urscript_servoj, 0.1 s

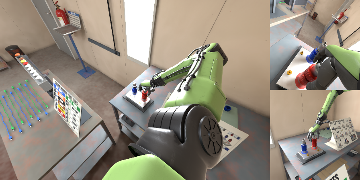R joints -54 90 91 -4 95, 361 -527 973, -1 1 -100, 100 -10 -1, 61, tips 14 9 124, 24 85 125, 7 85 125, -10 41 66. Torso joints 877. Base. Head -52 50. Camera 97 -62 1628, 40 -51 -77, -79 -61 0
servoj([-0.9379, 1.5770, 1.5902, -0.0697, 1.6591])
rq_move(92)
set_thumb([0.014, 0.009, 0.124])
set_index([0.024, 0.085, 0.125])
set_middle([0.007, 0.085, 0.125])
set_ring([-0.010, 0.041, 0.066])
set_torso([0.877])
set_base([0.000, 0.000, 0.0000])
set_head([-0.9089, 0.8729])

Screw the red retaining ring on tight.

servoj([-0.9279, 1.5686, 1.5537, 0.0338, 1.5339])
set_thumb([0.015, 0.009, 0.124])
set_index([0.024, 0.086, 0.125])
set_middle([0.006, 0.085, 0.125])
set_ring([-0.010, 0.041, 0.065])
set_base([0.000, 0.000, 0.0002])
